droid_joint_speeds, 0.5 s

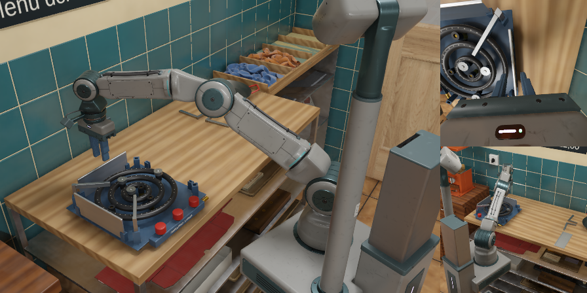R joints -24 53 24 45 -19 85 -62, 624 366 130, 0 0 -100, 97 23 0, 30. Torso joints 455. Base. Camera -450 825 845, 64 -56 -53, -66 -76 0

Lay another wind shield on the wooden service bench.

[0.02, 0.02, -0.01, 0.16, -0.01, -0.18, 0.03, 0.73, 0.000, 0.000, 0.000, 0.000]
